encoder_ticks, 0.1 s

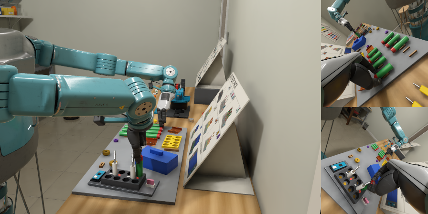R joints 101 39 -102 84 125 -54 -59, 531 -124 94, 4 3 -100, 0 100 3, 4, tips 15 34 124, 15 62 125, 7 45 63. L joints 82 33 -74 34 113 -88 -100, 580 314 25, 0 0 -100, 10 100 0, 5, tips 15 -32 124, 16 -60 126, 7 -45 63. Torso joints 282. Camera 611 -827 442, -3 96 -28, 100 4 2
3192,2493,890,3008,3466,1439,1373,4,15,34,124,15,62,125,7,45,63,2982,2428,1209,2430,3336,1047,914,5,15,-32,124,16,-60,126,7,-45,63,282

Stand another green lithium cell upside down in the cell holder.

3183,2491,891,3005,3463,1443,1369,0,16,46,121,17,51,121,7,45,63,2986,2434,1211,2442,3335,1045,923,0,16,-45,120,18,-47,121,7,-45,63,282
